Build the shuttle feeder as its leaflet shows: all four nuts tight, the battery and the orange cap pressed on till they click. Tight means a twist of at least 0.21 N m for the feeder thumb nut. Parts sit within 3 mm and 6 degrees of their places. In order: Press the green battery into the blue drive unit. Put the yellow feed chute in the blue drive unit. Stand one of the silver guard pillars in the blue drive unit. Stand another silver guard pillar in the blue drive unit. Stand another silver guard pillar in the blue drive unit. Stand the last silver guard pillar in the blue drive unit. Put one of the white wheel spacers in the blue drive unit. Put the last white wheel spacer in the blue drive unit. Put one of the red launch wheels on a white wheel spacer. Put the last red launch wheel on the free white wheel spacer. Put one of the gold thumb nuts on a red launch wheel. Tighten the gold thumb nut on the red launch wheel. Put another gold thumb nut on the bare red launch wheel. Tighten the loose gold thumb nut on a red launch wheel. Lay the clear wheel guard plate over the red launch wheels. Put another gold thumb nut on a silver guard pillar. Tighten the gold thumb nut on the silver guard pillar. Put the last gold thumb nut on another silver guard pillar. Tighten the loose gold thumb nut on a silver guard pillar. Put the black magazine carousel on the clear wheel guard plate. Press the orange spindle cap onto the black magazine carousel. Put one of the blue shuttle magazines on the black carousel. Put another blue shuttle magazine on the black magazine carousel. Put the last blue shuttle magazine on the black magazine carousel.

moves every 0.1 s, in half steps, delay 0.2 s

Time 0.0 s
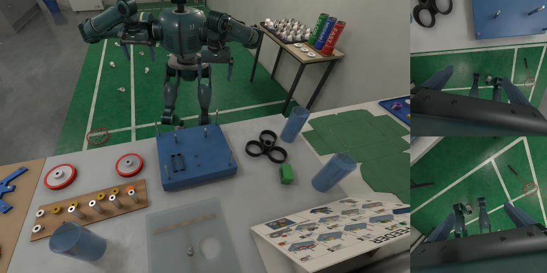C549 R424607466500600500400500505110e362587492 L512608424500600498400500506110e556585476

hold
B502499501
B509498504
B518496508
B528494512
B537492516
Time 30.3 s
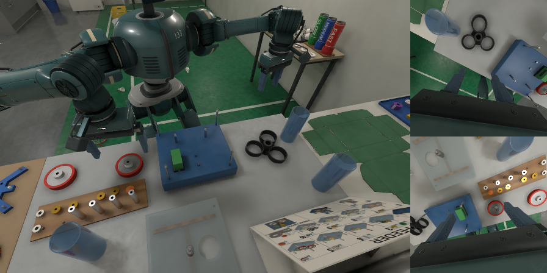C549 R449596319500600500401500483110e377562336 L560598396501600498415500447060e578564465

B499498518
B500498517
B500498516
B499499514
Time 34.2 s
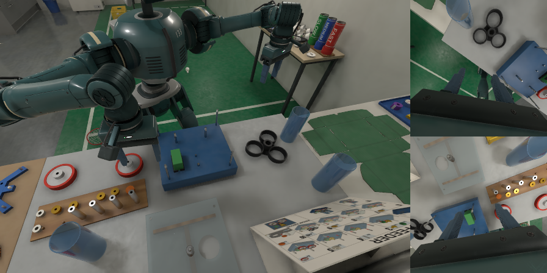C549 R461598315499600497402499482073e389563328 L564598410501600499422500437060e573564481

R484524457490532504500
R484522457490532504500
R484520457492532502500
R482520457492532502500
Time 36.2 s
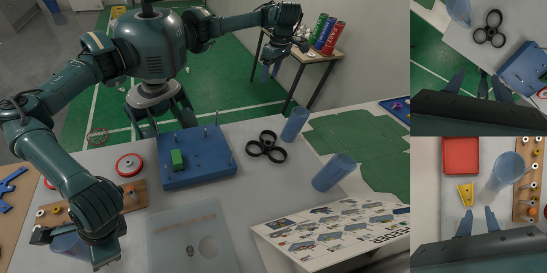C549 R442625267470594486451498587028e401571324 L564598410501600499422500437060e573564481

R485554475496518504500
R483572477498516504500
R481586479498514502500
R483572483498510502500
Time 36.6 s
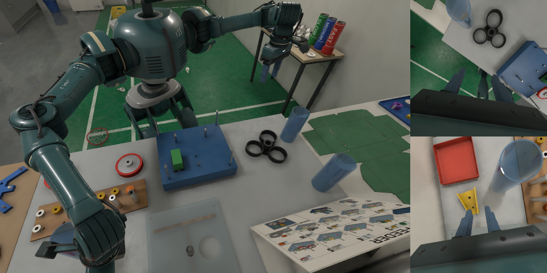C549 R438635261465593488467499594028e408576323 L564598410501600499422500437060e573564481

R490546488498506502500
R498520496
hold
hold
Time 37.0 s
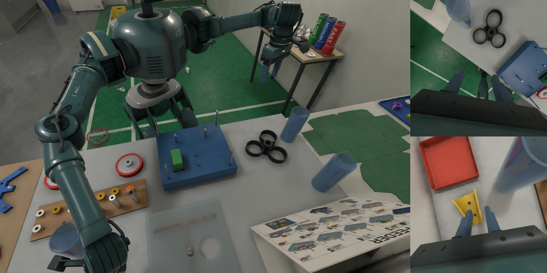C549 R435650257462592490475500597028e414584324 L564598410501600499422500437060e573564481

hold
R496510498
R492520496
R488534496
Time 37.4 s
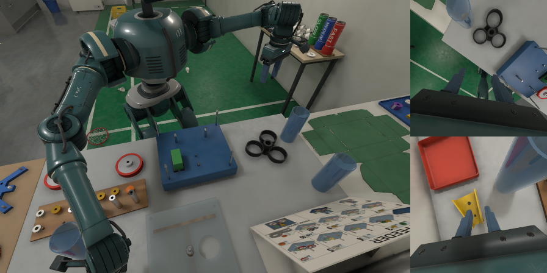C549 R435651257462592490475500597028e415584324 L564598410501600499422500437060e573564481

R488542494500498500500
R488542496
R492536498
R496530498
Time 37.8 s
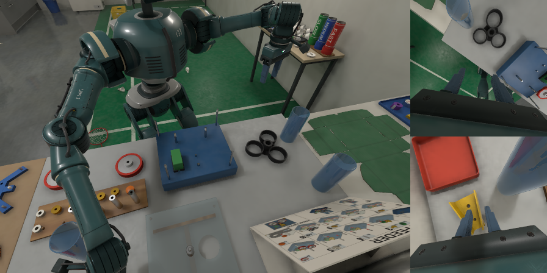C549 R433656257462592490475500597028e416588324 L564598410501600499422500437060e573564481

R498526498
R498520498
R500512498
R500506500
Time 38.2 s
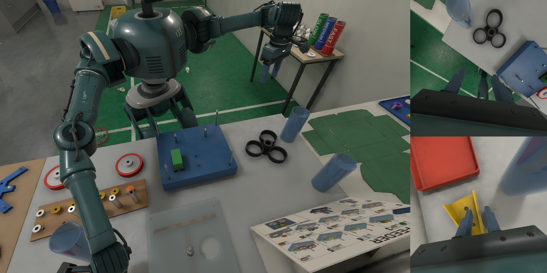C549 R431664256462592490474500597028e418592325 L564598410501600499422500437060e573564481

R500502500
hold
hold
R500500500500500500472
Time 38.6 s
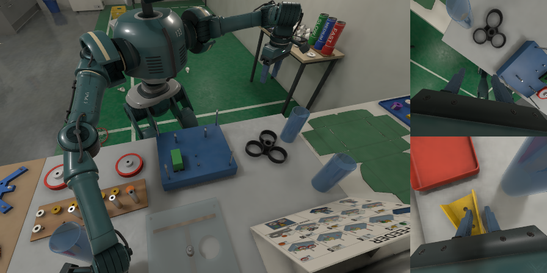C549 R431665256462592490474500597028e419593326 L564598410501600499422500437060e573564481

hold
hold
hold
hold
hold
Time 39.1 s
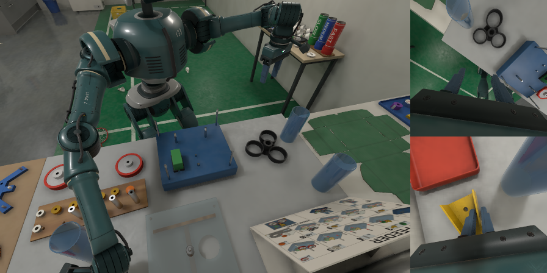C549 R431665256462592490474500597008e420593326 L564598410501600499422500437060e573564481

hold
hold
R502484502
R506466504
R510444506
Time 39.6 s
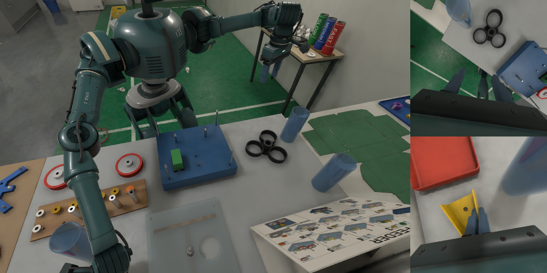C549 R431665256462592490474500596003e420593326 L564598410501600499422500437060e573564481

R516430509
R516424511
R519428513500498500500
R525430521500492500500
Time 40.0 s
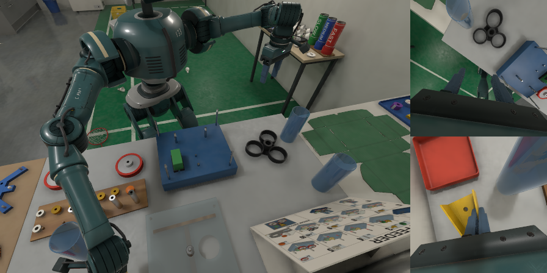C549 R434655257462592490474500596003e415587324 L564598410501600499422500437060e573564481

R533430529500484500500
R544432538502478500500
R552436546502472500500
R560442552500470500500
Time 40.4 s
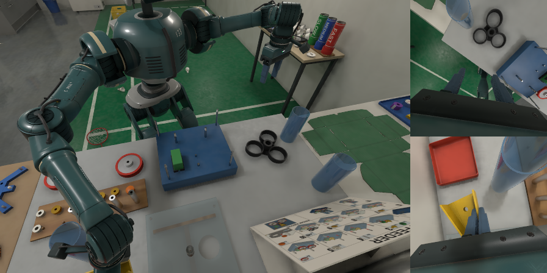C549 R439640262463592487468500595003e409578323 L564598410501600499422500437060e573564481

R566448553500468500500
R564456552502468500500e506472502
R558462550502470500500e508474502
R552468552500470500500
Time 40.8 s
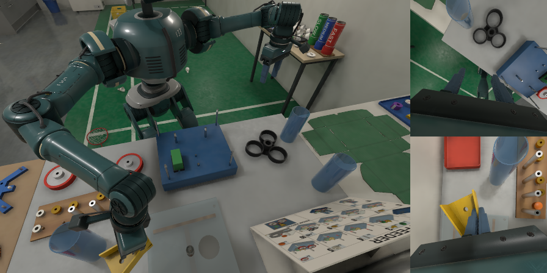C549 R451628272466592479448500586003e406572324 L564598410501600499422500437060e573564481

R550474554500468500500
R550480556500466500500
R550486558502466500500
R550492562502468500500
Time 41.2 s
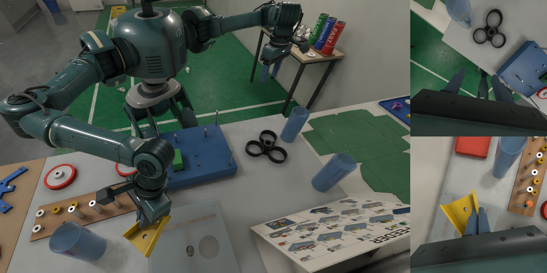C549 R462621283472592472430500571003e407568324 L564598410501600499422500437060e573564481

R549498564500468500500
R546502562500468500500
R544502560500466500500
R544502562502466500500
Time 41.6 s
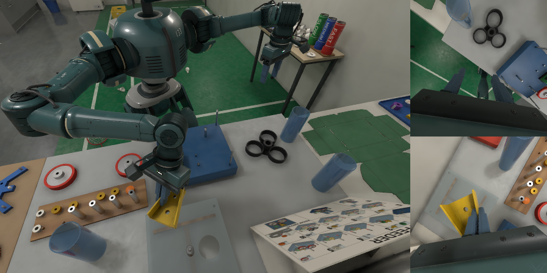C549 R474619298480592465413500550003e409566324 L564598410501600499422500437060e573564481

R545502568502466498500e522490503
R545504574500468500500
R543506574500468500500
R537512573500468500500
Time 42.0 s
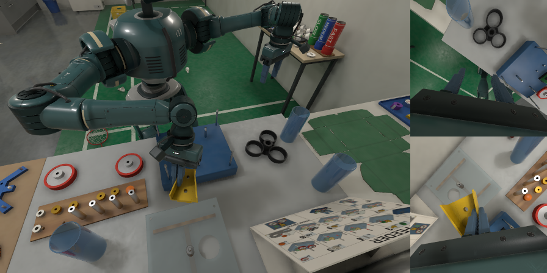C549 R483619312489592462404500527003e413565324 L564598410501600499422500437060e573564481

R529516567500470500500
R519522569500474500500
R513526570502480500500
R508524556500484500500
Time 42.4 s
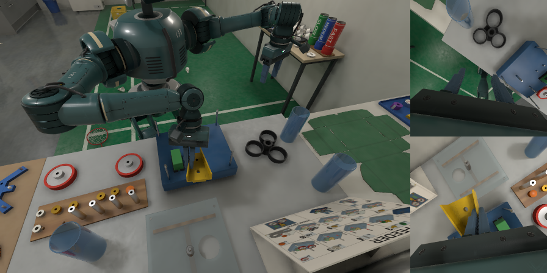C549 R490622327498592460400500505003e419565325 L564598410501600499422500437060e573564481

R503516538500490500500
R501508520
hold
hold
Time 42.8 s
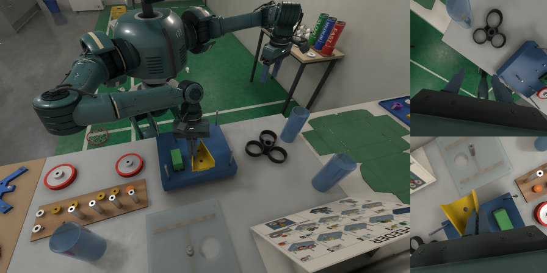C549 R491626337501592460400499495003e424567325 L564598410501600499422500437060e573564481

hold
R498508508
R497516518
R493528530
R491536536
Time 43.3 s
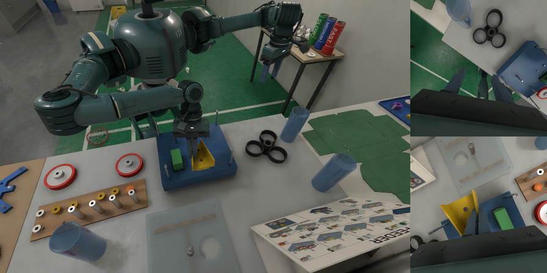C549 R491627338501592460400500495003e424567325 L564598410501600499422500437060e573564481

R489542538
R487542537
R487540531
R491536522
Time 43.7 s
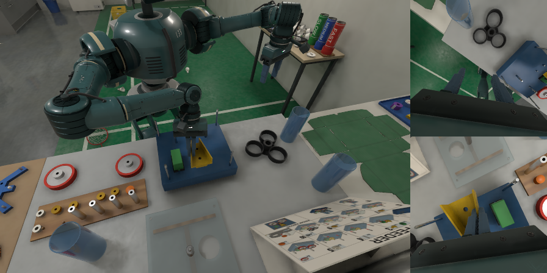C549 R490634345502592460400500495003e427571326 L564598410501600499422500437060e573564481

R494532512
R498526504
R500518500
R502510498
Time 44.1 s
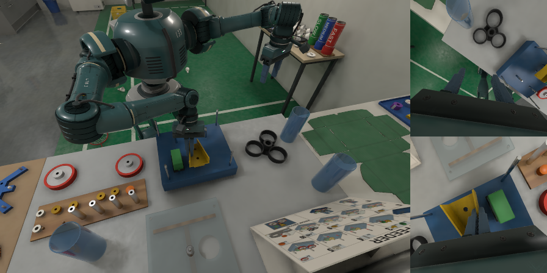C549 R488642350501592460400499495003e429575326 L564598410501600499422500437060e573564481

hold
hold
hold
R500502500
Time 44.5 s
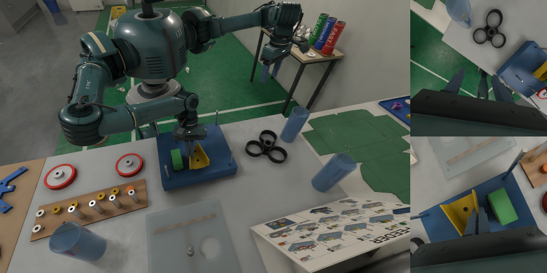C549 R488645350502592460400500495003e430576326 L564598410501600499422500437060e573564481

R502504500
R502506500500498498500
R504504500
R502502498
hold
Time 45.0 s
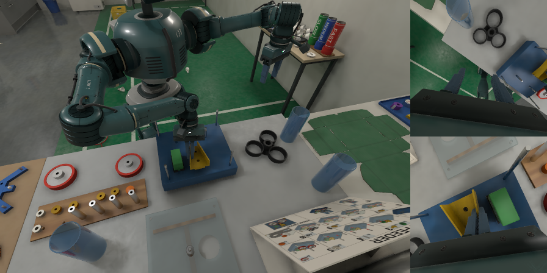C549 R488645350502592460400500495003e430577326 L564598410501600499422500437060e573564481

R500500500
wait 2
R500500500
hold
R500504498
R500508498
R500508498
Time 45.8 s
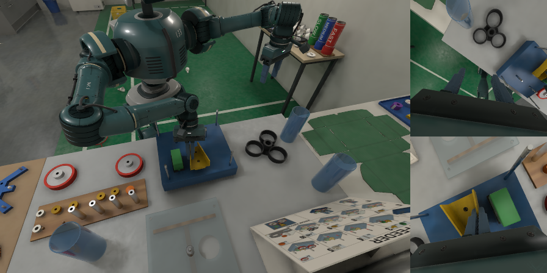C549 R488646350503592460400500494003e430577326 L564598410501600499422500437060e573564481

R500508498
R500508500
R500510500
R502510500
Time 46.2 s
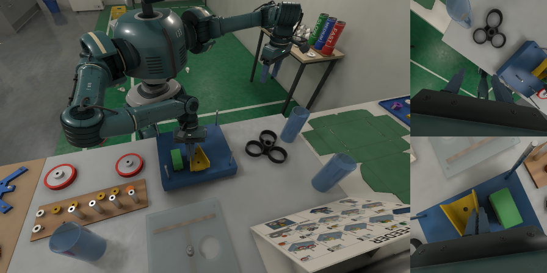C549 R488648349503592460400500494003e430578326 L564598410501600499422500437060e573564481

R502510500
hold
R500504500500500500500
hold
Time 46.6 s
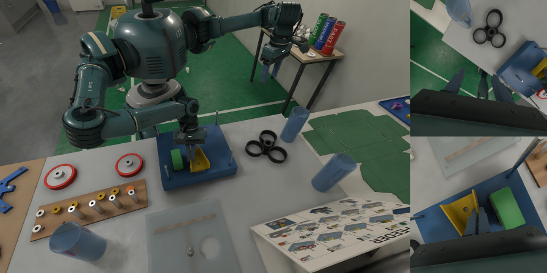C549 R488649349502592460400500494003e430579326 L564598410501600499422500437060e573564481

hold
R500502500500500500515
R500500500
hold
R500494500
R500478504
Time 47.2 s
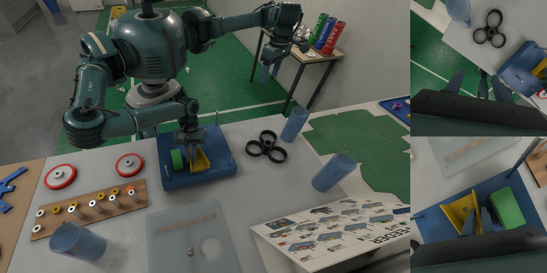C549 R488650349502592461400500494017e430579326 L564598410501600499422500437060e573564481

R498460506
R496442506
R496432502504500500500
R492434494514498501500
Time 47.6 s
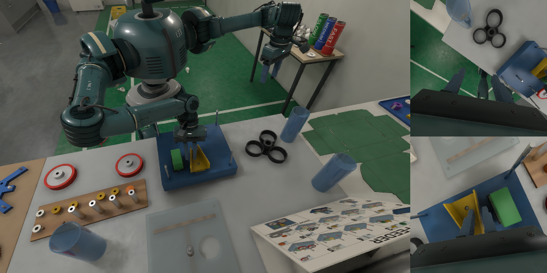C549 R488647350502592460400500494018e430577326 L564598410501600499422500437060e573564481

R485440487526496503500
R479444477532496503500
R479446471532496503500e430480495
R477450467532494503500
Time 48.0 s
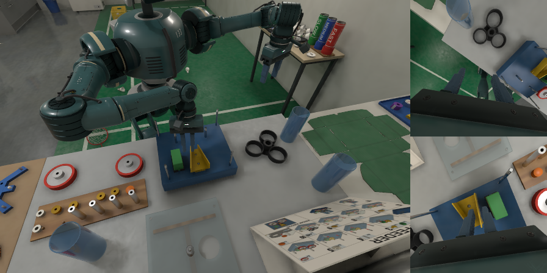C549 R486632349502595470400500493018e422571325 L564598410501600499422500437060e573564481

R479452469532494503500
R481466477524496501500
R487480484514498501500
R494490492506500502500
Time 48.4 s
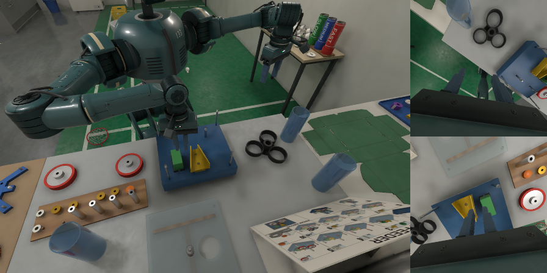C549 R482621342501600493401500489018e409568324 L564598410501600499422500437060e573565481

R500496496502500500500
hold
R500502500
hold
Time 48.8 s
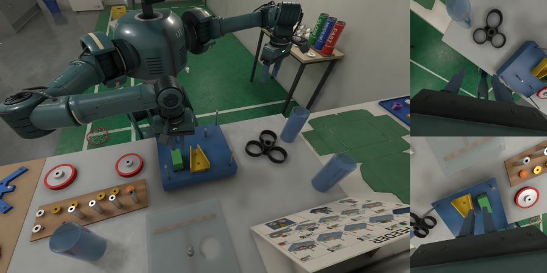C549 R480618340501600500401501488018e406568324 L564598410501600499422500437060e573565481

hold
B500501496
B500502484
B501504467
B501506451
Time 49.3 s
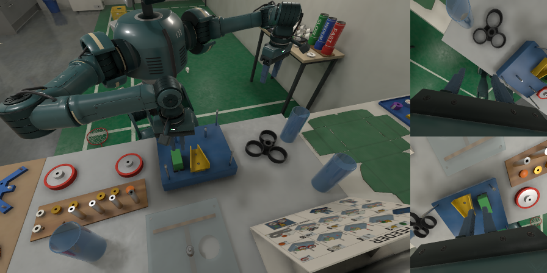C549 R480618340501600500401501488018e406568324 L564598410501600499422500437060e573565481

B502508439
B502509432
B502509430
B502508432
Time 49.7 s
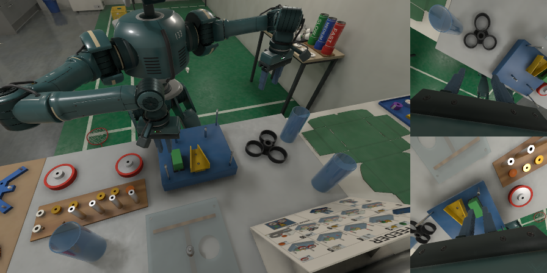C549 R470618338501600500400501499018e392568332 L561598399501600498416500446060e578565465

B502507441
B501506453
B500504468
B500502485
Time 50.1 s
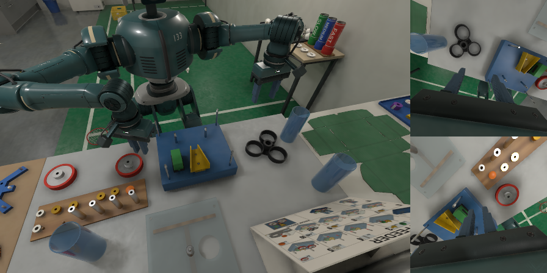C549 R449618337501600499402501521018e374568346 L551598376501600498406500465060e582565441

hold
hold
hold
hold
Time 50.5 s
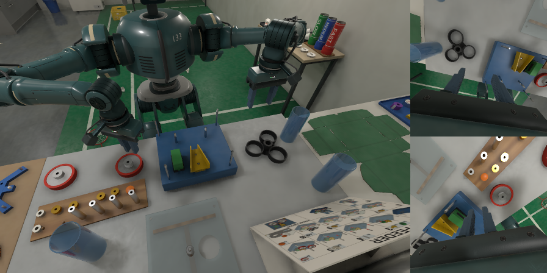C549 R443618337501600499404501526018e369568351 L547598371500600498404500471060e583565433

hold
hold
R495512486500500500520 L512502506
R493526468500498500500 L524502511
R490542448 L541504516500502500500
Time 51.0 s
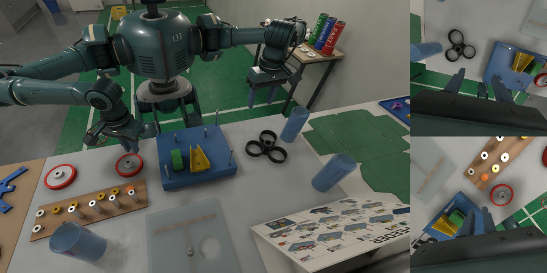C549 R443618337501600499404501526018e369568351 L548598371500600498404500471060e583565433

R488554436500496500500 L551506518
R485560435 L557508522500502500500
R486562441500496502500 L557506524
R492562452 L559506524500502500500
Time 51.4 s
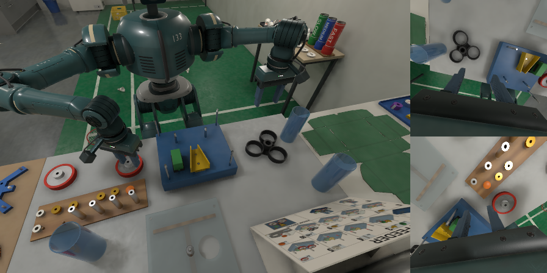C549 R442626328501600500403501525038e369572350 L555599374500600498404500472060e585566439

R497562466 L561506522
R495558480 L561506522502502500500
R494554490 L559506524
R496548494 L557506526500502498500
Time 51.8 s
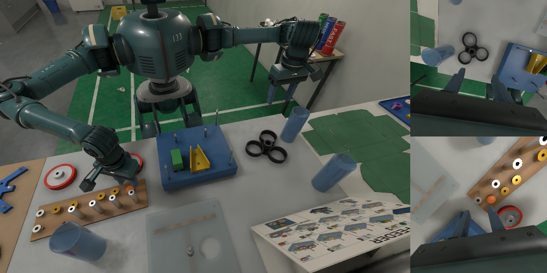C549 R440639317500600500403500523038e372578349 L568600379500600498404499473060e586569447

R500546498 L553504526
R500544498 L543502518
R498542500 L528502511
R500530500
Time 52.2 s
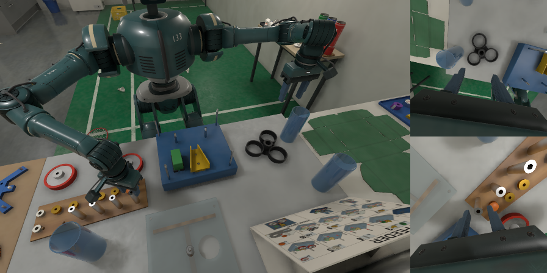C549 R439650316500600500403500523038e372583349 L579601384500600498403500474060e587571454

R500520500e506502498 L504500502
R502508498 L500500500500502500500
R500502498 L500500500
hold
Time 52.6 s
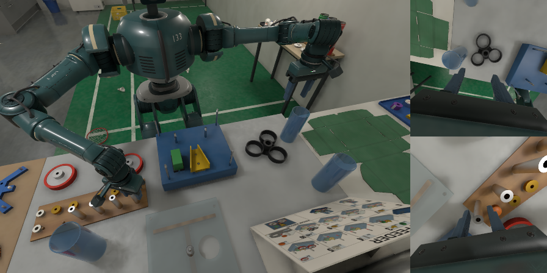C549 R439657316500600500403500523038e373585348 L583602386501600498403500474060e587572456

hold
R500500500500500500462
hold
hold
hold
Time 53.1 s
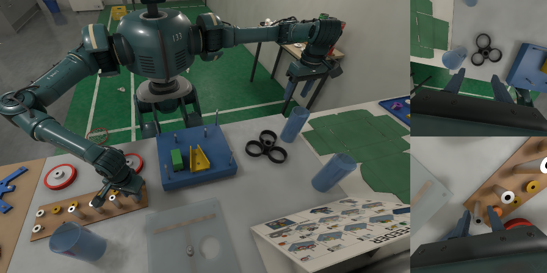C549 R439657316500600500403500523038e373585348 L583602386500600498403500475060e587572456

hold
hold
hold
hold
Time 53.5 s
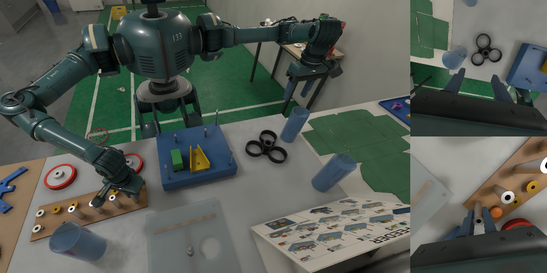C549 R439657316500600500403500523019e373585348 L583602386500600498403500475060e587571456

R500490500
R500480500
R500466500
R498456502
R502438500
R506424498
